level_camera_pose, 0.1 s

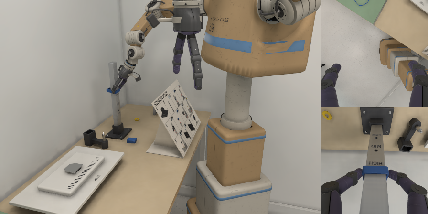R -244 423 1375, -50 85 19, -35 1 -94, 44, tips 0 -29 146, 0 32 146. L 55 157 611, 0 100 0, -25 0 97, 126, tips 0 75 146, 0 -74 147. Base. Camera 1447, -1 36 93, 100 3 0
R439606594450585519465501406044t500500500i500500500 L514539403500600500475500597126t500500500i500500500 B500500500

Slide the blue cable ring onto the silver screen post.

R439612594450585519466500406029t500515495i500475493
